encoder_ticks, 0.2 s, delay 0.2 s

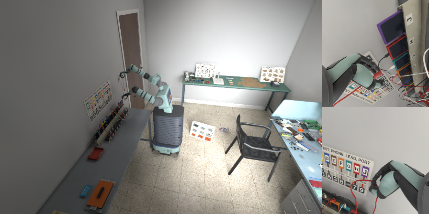R joints 134 25 -48 50 96 -94 98, 603 110 1315, 20 56 -80, 98 -6 21, 0, tips 15 32 91, 16 43 92, 6 37 56. L joints 132 30 -114 90 111 -133 98, 599 139 1014, 6 95 -30, -100 6 0, 29, tips 12 -19 104, 18 -60 106, 4 -60 105. Torso joints 154. Base. Camera -335 1898 2147, 19 -81 -55, -98 -22 -1
3576,2332,1505,2620,3137,983,3158,0,15,32,91,16,43,92,6,37,56,3550,2384,751,3073,3307,537,3163,29,12,-19,104,18,-60,106,4,-60,105,154,0,0,2048

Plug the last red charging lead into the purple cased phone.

3576,2332,1505,2620,3137,982,3159,0,15,35,89,17,39,89,6,37,57,3550,2385,751,3074,3306,537,3161,29,12,-19,104,18,-60,106,3,-60,105,154,0,0,2048
